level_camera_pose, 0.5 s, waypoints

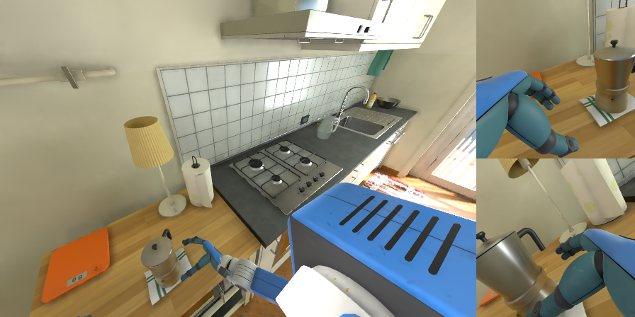R -189 624 249, -95 21 -22, -22 0 98, 96, tips 15 -12 123, 21 105 124, 4 106 125. L -343 557 46, 35 86 37, 61 9 -79, 60, tips 15 -9 125, 21 -84 126, 4 -84 125. Base. Head -38 36. Camera 710, 0 59 81, 100 0 0
R453656312405521478478500598096t500500500i500500500m500500500 L414639262535586537561509421060t500500500i500500500m500500500 B500500500 E500500

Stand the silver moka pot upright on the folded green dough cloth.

R466640315404521479478500598096 Lm500499500
